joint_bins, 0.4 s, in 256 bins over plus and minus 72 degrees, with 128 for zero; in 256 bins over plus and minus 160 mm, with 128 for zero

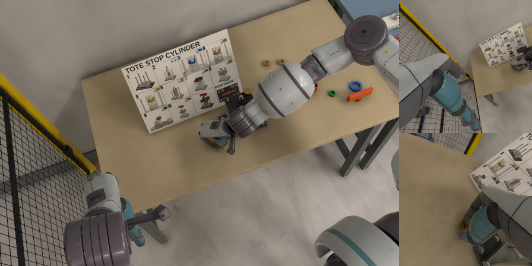R joints 114 10 -116 92 46 -47 75, 708 209 21, 0 0 -100, 84 54 0, 11, tips 22 35 153, 24 78 155, 9 56 79. L joints 42 83 43 115 93 -112 22, 434 551 596, 0 0 -100, -100 0 0, 119, tips 21 14 152, 30 -130 154, 6 -130 154. Torso joints 452. Base. Camera 121 445 1350, 44 -14 -89, -52 -85 -12

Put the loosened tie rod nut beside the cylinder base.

128 128 128 128 128 128 128 30 128 126 128 128 131 128 128 128 128 128 128 128 128 128 128 128 255 128 128 128 128 128 128 128 128 128 128 128 128 128
